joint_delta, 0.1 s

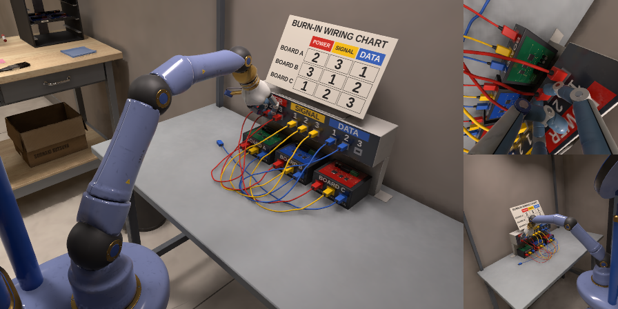R joints -22 35 -15 62 4 51 10, 729 127 1028, 55 1 -83, 83 0 55, 22, tips 0 28 101, 15 4 143, -14 3 143. Torso joints 415. Base. Camera -134 -618 1569, 59 61 -53, 73 -68 3

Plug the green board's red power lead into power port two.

R499498500503500499500485t500501501i494501496m506501496
